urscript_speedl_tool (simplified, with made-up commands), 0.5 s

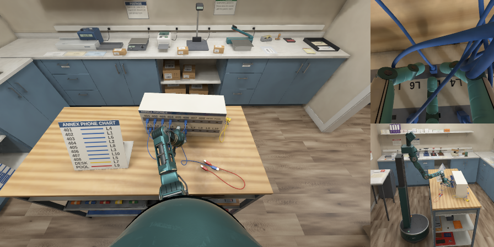R -43 726 523, 6 68 73, -78 -42 46, 26, tips 0 -24 152, 21 12 152, -14 8 152. Base. Head 0 50. Camera 807, 0 77 64, 100 0 0

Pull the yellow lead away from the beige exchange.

speedl(in_tool([0.003, 0.001, -0.101, 0.00, 0.00, 0.00]), a=5)
rq_move(211)
set_thumb([0.000, 0.000, 0.000])
set_index([0.000, 0.000, 0.000])
set_middle([0.000, 0.000, 0.000])
set_base([0.000, 0.000, 0.000])
set_head([0.00, 0.00])
